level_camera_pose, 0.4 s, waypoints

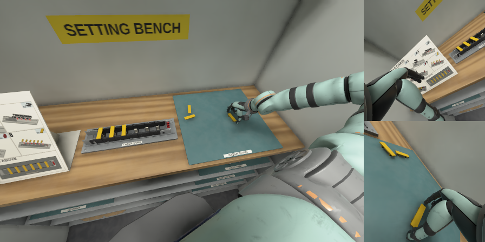R 279 515 450, 0 100 0, -40 0 92, 47, tips 13 -1 105, 12 80 105, 6 36 62. L -436 277 7, 0 100 -1, 49 -1 -87, 81, tips 13 10 103, 18 -89 104, 3 -90 105. Base. Head -29 47. Camera 542, 3 78 62, 100 -4 0
R570629362500600500460500592047t500500500i500500500m500500500 L391569252500600499549499413081t500500500i500500500m500500500 B500500500 E500500

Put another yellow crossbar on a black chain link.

R570629362500600500460500592041t500505500i501494500
